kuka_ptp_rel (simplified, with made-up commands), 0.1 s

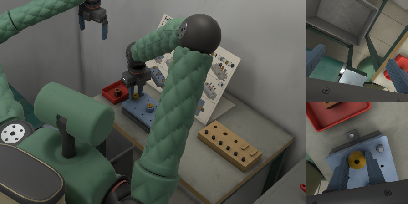R joints 149 -1 -136 113 -29 46 174, 591 127 72, 0 1 -100, 92 -40 0, 29. L joints 103 64 -79 102 100 -110 41, 720 438 183, 0 0 -100, 0 -100 0, 110. Torso joints 452. Camera -594 -631 1283, 65 37 -66, 54 -84 6

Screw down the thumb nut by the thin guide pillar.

R: PTP_REL {A1 -0.03, A2 -0.02, A3 -0.03, A4 0.01, A5 0.00, A6 -0.07, A7 -0.01}
R: GRIP(45.4)
